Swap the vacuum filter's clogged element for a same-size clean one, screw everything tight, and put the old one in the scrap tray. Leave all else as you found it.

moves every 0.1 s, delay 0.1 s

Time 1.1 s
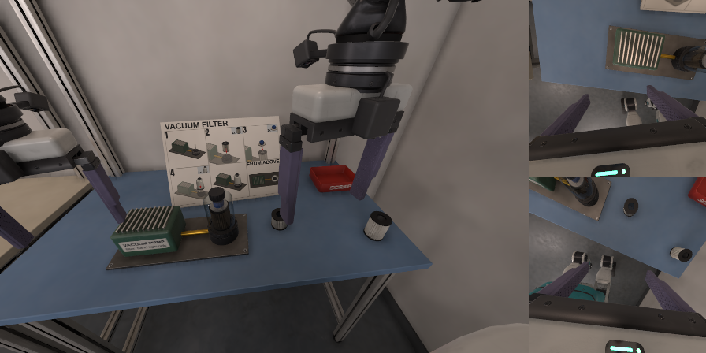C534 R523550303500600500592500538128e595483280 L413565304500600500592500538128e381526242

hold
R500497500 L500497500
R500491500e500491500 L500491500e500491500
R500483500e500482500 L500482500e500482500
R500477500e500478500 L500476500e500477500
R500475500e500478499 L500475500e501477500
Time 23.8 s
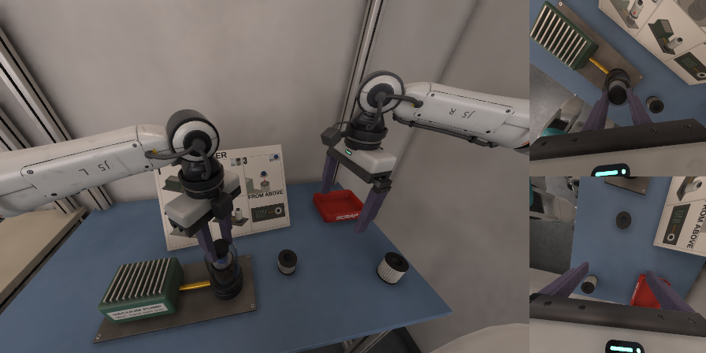C534 R547579330500600500473500596128e613525297 L474590310500600501543500590039e411530269

L500499500499445500500
L500499499499445500500
L500499499499445500500
L500499499499445500500
L500499499499444500500
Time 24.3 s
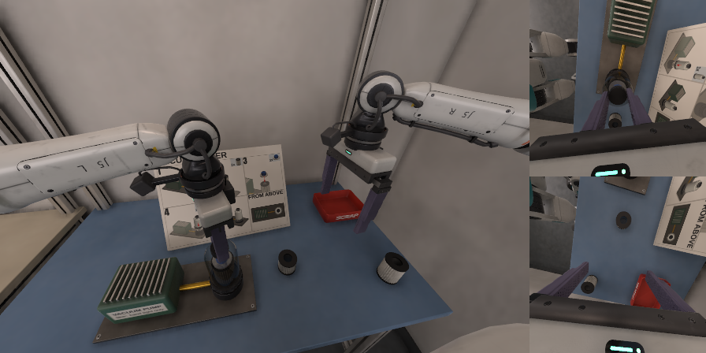C534 R547579330500600500473500596128e613525297 L474590310500600500444499583039e411527268

L500499499499444500500
L500499499499445500500
L500499499500445499500
L500499499500445499500
L500499499500444499500
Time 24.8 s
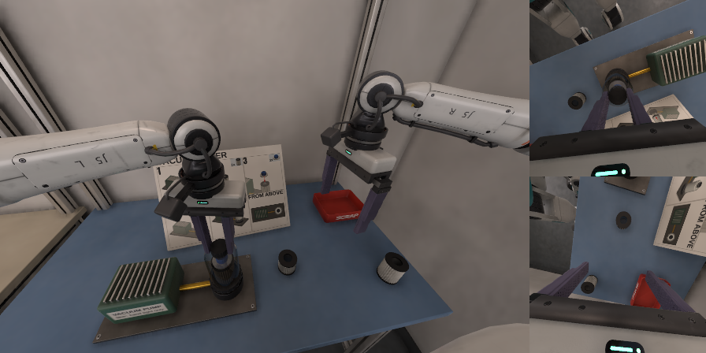C534 R547579330500600500473500596128e613525297 L474590310500600500400500493039e412524268

L501499499500444499500
L501499499500445499500
L501499499500445499500
L501499499500445499500
L501499499500446500500
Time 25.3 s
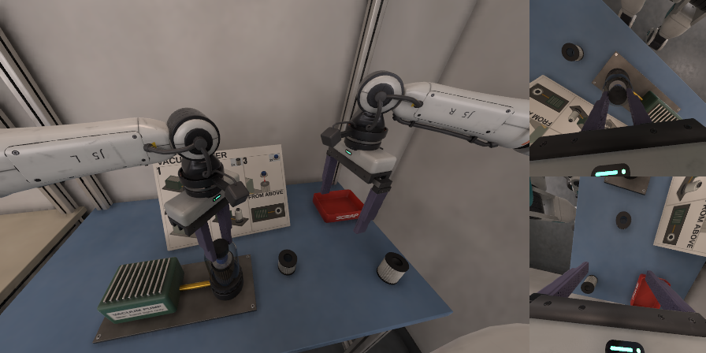C534 R547579330500600500473500596128e613525297 L474589310500600500456500410039e412520267

L501499499500454500500
L501500500500462500500
L502500499500466500500e505480495
L503500498500472500500e521448486
L502500498500478500500e536435480
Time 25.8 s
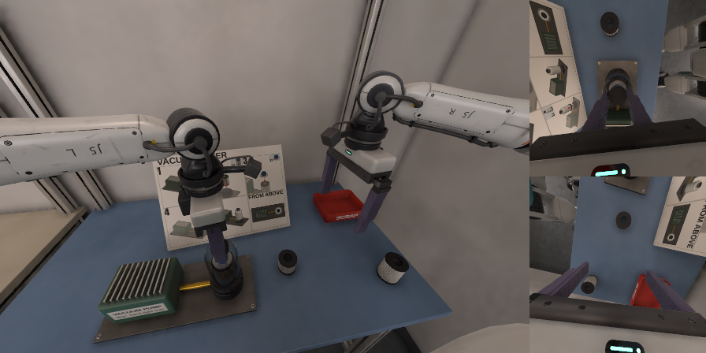C534 R547579330500600500473500596128e613525297 L474589310500600500536500407039e414515266

L502500499500480500500e543444479
L501500499500482501517e541459483
L501500500500489501500e527478490
L501500500500496501500
hold
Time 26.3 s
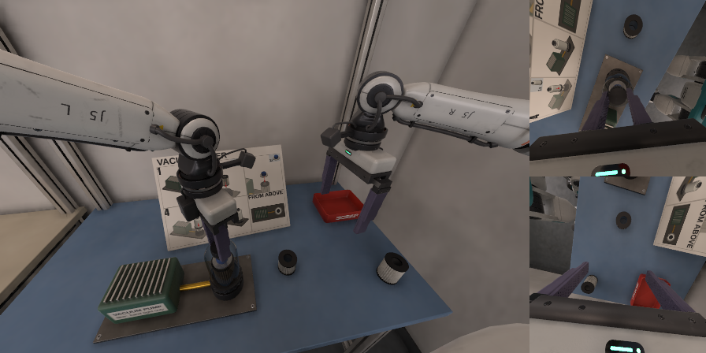C534 R547579330500600500473500596128e613525297 L474589310501600500565500424039e430490257

hold
hold
hold
L499500500500500500500
hold
